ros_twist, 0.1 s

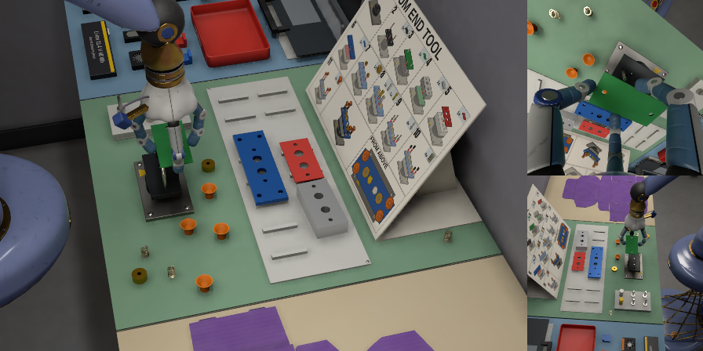R 416 5 130, 1 0 -100, 7 100 0, 61, tips 0 -38 147, 34 19 146, -33 19 146. Base. Camera 231 -1067 1092, 22 69 -69, 95 -30 0

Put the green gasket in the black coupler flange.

twist: {linear: {x: -0.050, y: 0.064, z: -0.048}, angular: {x: 0.00, y: 0.00, z: 0.00}}
gripper: {position: 0.046}
thumb: {thumb_x: 0.000, thumb_y: 0.000, thumb_z: 0.000}
index: {index_x: 0.000, index_y: 0.000, index_z: 0.000}
middle: {middle_x: 0.000, middle_y: 0.000, middle_z: 0.000}
cmd_vel: {linear: {x: 0.000, y: 0.000}, angular: {z: 0.00}}
